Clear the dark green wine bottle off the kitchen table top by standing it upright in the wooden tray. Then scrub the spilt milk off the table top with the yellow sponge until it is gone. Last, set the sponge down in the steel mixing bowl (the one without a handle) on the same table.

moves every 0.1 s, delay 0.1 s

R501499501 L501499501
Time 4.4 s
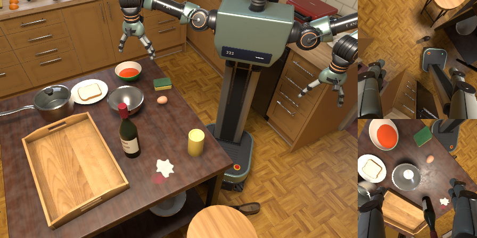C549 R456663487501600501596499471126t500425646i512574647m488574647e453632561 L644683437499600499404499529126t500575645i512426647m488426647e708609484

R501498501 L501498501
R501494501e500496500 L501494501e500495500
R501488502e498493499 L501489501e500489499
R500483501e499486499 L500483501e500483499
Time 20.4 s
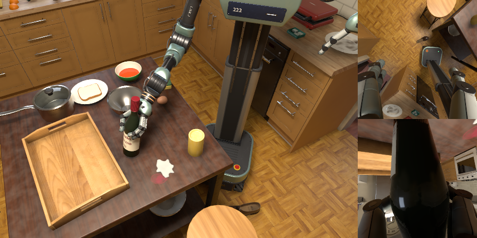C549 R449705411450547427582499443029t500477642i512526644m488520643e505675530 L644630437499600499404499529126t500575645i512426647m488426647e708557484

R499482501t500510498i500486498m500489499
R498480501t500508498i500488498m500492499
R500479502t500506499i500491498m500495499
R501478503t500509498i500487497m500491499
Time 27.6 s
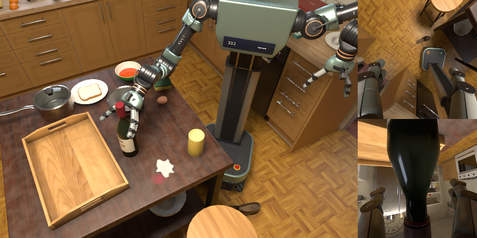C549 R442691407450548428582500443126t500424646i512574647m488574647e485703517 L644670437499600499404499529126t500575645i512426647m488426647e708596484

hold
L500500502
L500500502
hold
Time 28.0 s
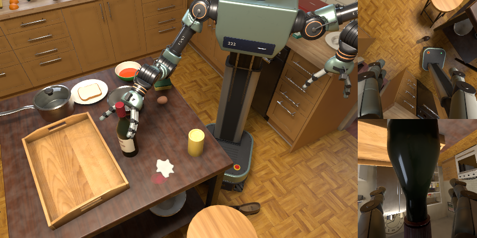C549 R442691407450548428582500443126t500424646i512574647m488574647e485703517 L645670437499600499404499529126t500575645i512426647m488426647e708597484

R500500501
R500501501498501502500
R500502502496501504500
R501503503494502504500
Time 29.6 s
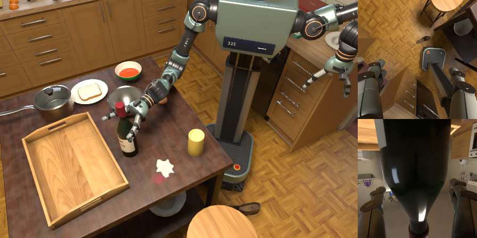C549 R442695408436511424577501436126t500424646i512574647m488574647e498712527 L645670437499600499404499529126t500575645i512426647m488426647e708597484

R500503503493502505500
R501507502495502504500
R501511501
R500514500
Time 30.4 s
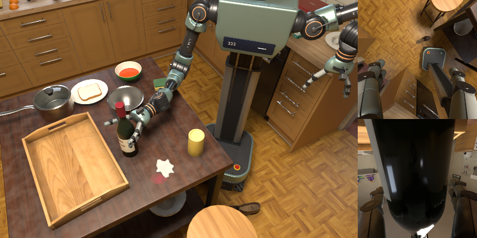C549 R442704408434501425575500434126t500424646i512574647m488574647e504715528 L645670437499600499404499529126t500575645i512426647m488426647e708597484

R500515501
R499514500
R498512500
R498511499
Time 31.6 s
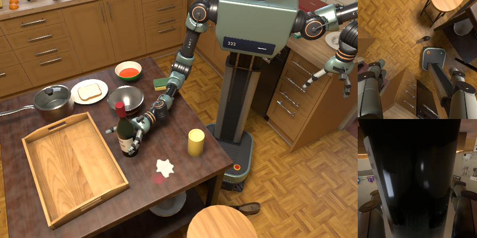C549 R441715407434501425575500434125t500428646i512570647m488571647e506715527 L645670437499600499404499529126t500575645i512426647m488426647e708597484

Rt500503500i500495500m500496500
Rt500503500i500495500m500496500
Rt500503500i500496500m500496500
Rt500503500i500496500m500497500
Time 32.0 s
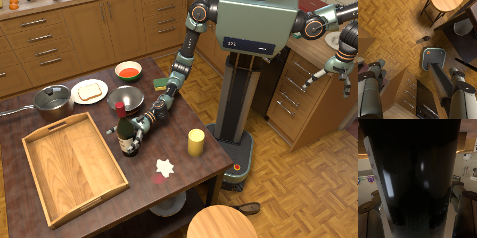C549 R441715407434501425575500434115t500432646i512564647m488565647e506715527 L645670437499600499404499529126t500575645i512426647m488426647e708597484

Rt500503500i500496500m500497500
Rt500503500i500496500m500497500
Rt500503500i500496500m500497500
Rt500503500i500496500m500497500
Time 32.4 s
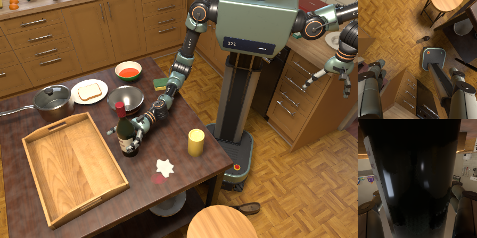C549 R441715407434501425575500434107t500436646i512559647m488561647e506715527 L645670437499600499404499529126t500575645i512426647m488426647e708597484

Rt500503500i500496500m500497500
Rt500503500i500496500m500497500
Rt500503500i500495500m500497500
Rt500503500i500495500m500497500
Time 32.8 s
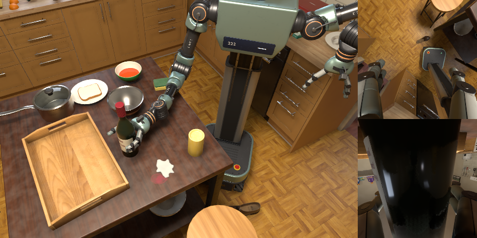C549 R441715407434501425575500434099t500440646i512555647m488558647e506715527 L645670437499600499404499529126t500575645i512426647m488426647e708597484

Rt500503500i500495500m500496500
Rt500503500i500495500
Rt500503500i500495500m500496500
Rt500504500i500495500m500496500
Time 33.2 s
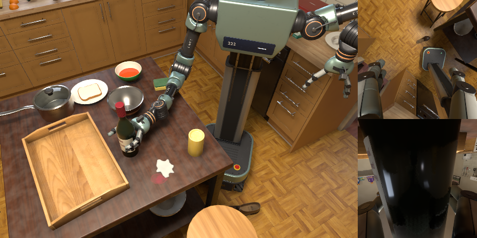C549 R441715407434501425575500434091t500444646i512549647m488554647e506715527 L645670437499600499404499529126t500575645i512426647m488426647e708597484

Ri500495500
Rt500504500i500495500m500496500
Rt500504500i500495500m500496500
Rt500504500i500495500m500496500
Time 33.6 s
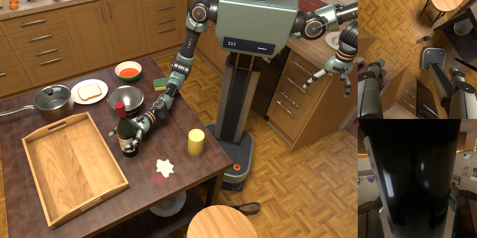C549 R441715407434501425575500434082t500448646i512543647m488550647e506715527 L645670437499600499404499529126t500575645i512426647m488426647e708597484

Rt500504500i500495500m500496500
Rt500504500i500495500m500496500
Rt500504500i500495500m500496500
Rt500504500i500495500m500496500
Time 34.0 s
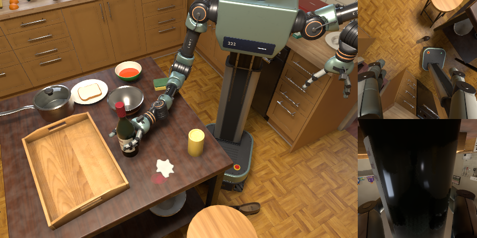C549 R441715407434501425575500434072t500452646i512538647m488546647e506715527 L645670437499600499404499529126t500575645i512426647m488426647e708597484

Ri500495500m500495500
Rt500503500i500495500
Rt500504500i500495500m500495500
Ri500495500m500495500
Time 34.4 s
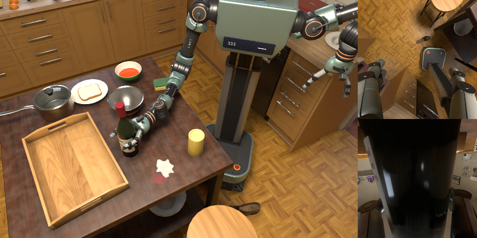C549 R441715407434501425575500434063t500456646i512532647m488541647e506715527 L645670437499600499404499529126t500575645i512426647m488426647e708597484

Rt500504500i500495500m500495500
Rt500505500i500495500m500495500
Ri500495500m500495500
Rt500505500i500495500m500495500
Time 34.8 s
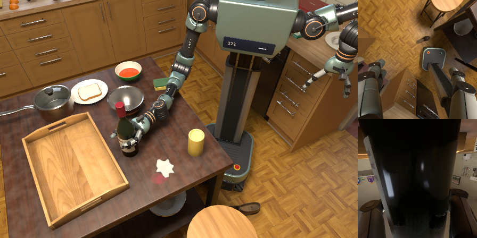C549 R441715407434501425575500434053t500461646i512526647m488535647e506715527 L645670437499600499404499529126t500575645i512426647m488426647e708597484

Rt500505500i500495500m500494500
Rt500506500i500495500m500494500
Rt500506500i500495500m500494500
Rt500506500i500499500m500494500
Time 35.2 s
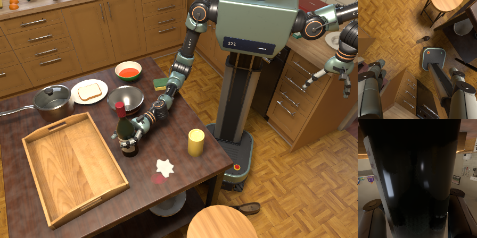C549 R441715407434501425575500434041t500467646i512521647m488529647e506715527 L645670437499600499404499529126t500575645i512426647m488426647e708597484

Rt500501500m500494500
Rt500500499m500494499
Ri500500499m500494499
Rm500494500
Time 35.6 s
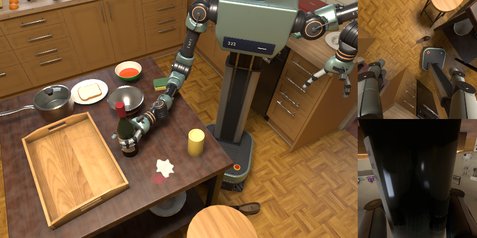C549 R441715407434501425575500434037t500468646i512522647m488522647e506715527 L645670437499600499404499529126t500575645i512426647m488426647e708597484

Rt500507499i500495499m500497500
Rt500516496i500489497m500492497
Rt500524493i500483495m500486495
Rt500523492i500484494m500485494
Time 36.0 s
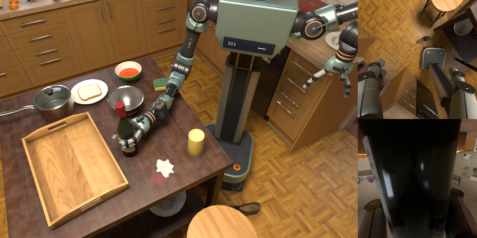C549 R441715407434501425575500434030t500472645i512519646m488519646e506715527 L645670437499600499404499529126t500575645i512426647m488426647e708597484

Rt500520493i500486495
Rt500519494i500487496m500488496
Rm500489497
hold
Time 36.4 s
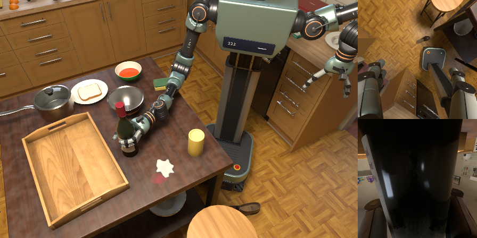C549 R441715407434501425575500434025t500474644i512516644m488516644e506715527 L644670437499600499404499529126t500575645i512426647m488426647e708597484

hold
R501497502
R501494502
R500492502
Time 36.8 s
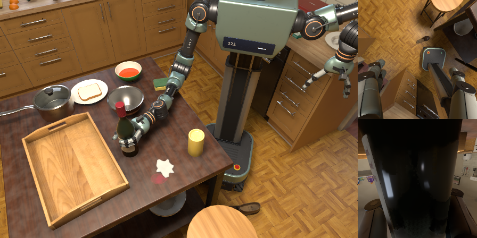C549 R441715407434501425575500434025t500474644i512516644m488516644e506715527 L644670437499600499404499529126t500575645i512426647m488426647e708597484

R500490501
R501487501
R501487501
R501489502m500492498
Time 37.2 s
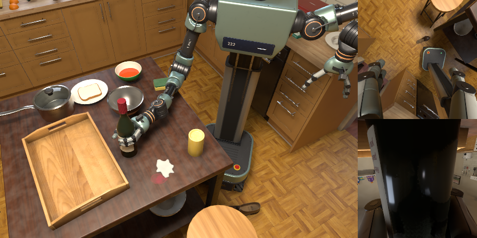C549 R440713407434500425575500434023t500475644i512516644m488514643e505715527 L644670437499600499404499529126t500575645i512426647m488426647e708597484

R501490501
R501491501
hold
hold
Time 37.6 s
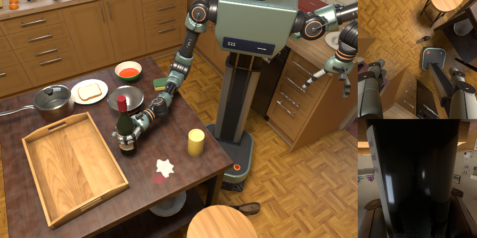C549 R440710407434500425575500434023t500475644i512516644m488514643e505715528 L644670437499600499404499529126t500575645i512426647m488426647e708597484

R501497501502500499500
hold
hold
R500492501501500498500
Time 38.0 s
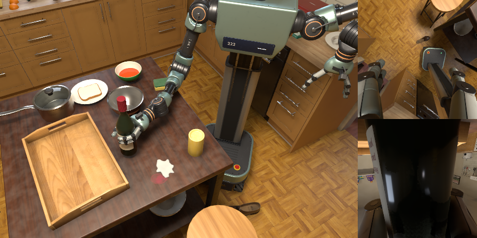C549 R440710407434501425575501434023t500475644i512516644m488514643e505715527 L644670437499600499404499529126t500575645i512426647m488426647e708597484

R500488501502500498500
R500484501503500498500
R499485501503500498500
R499484500503500499500
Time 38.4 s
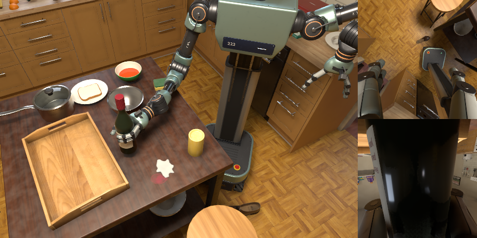C549 R440706407434503425575500434023t500475644i512516644m488514643e503714527 L644670437499600499404499529126t500575645i512426647m488426647e708597484

R499485500503500499500
R500485501503500498500
R500485501503500498500
R500484501i500487496m500493499
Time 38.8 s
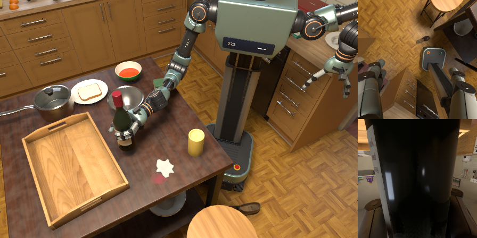C549 R439701407434506425575502434023t500475644i512516644m488514643e501714526 L644670437499600499404499529126t500575645i512426647m488426647e708597484

R500484501502500499500
hold
R501494502502500499500
hold
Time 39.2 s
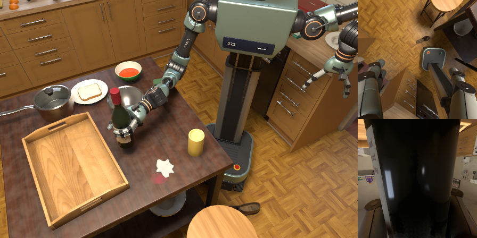C549 R439698406434507425575503434024t500475644i512516644m488515644e499713525 L644670437499600499404499529126t500575645i512426647m488426647e708597484

hold
hold
hold
hold
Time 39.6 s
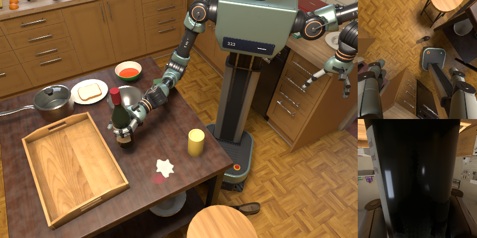C549 R439697406434508425575503434024t500475644i512515644m488515644e499713525 L644670437499600499404499529126t500575645i512426647m488426647e708597484

R502496502
hold
hold
hold
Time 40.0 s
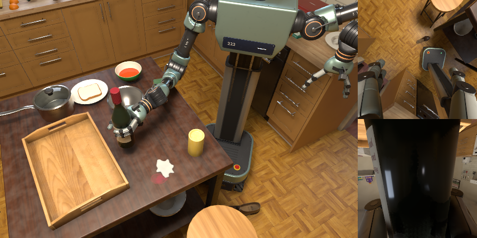C549 R439697406434508425575503434024t500475644i512515644m488515644e499713525 L644670437499600499404499529126t500575645i512426647m488426647e708597484

R498496501
R494495500501501499500
R492494499
R492494499501502499500
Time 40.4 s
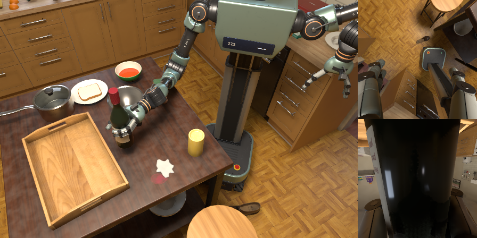C549 R437697406433508426574503433024t500475644i512515644m488515644e498712525 L644670437499600499404499529126t500575645i512426647m488426647e708597484

R489495499
R486496498501502499500
R484498498501502499500
R484497498501502499500
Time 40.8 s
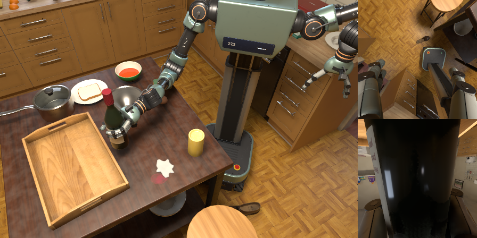C549 R431697405431508428573503431024t500475644i512515644m488515644e496711522 L644670437499600499404499529126t500575645i512426647m488426647e708597484

R484497498501502499500
R484496498501502499500
R484496498501502499500
R484496498501502499500
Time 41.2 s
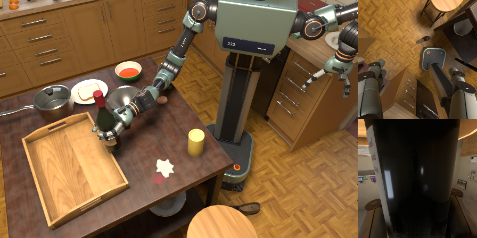C549 R424697403430508430571503429024t500475644i512515644m488515644e492708519 L644670437499600499404499529126t500575645i512426647m488426647e708597484

R485496497501502499500
R485497497501502499500
R485496498501502499500
R484496498501502499500
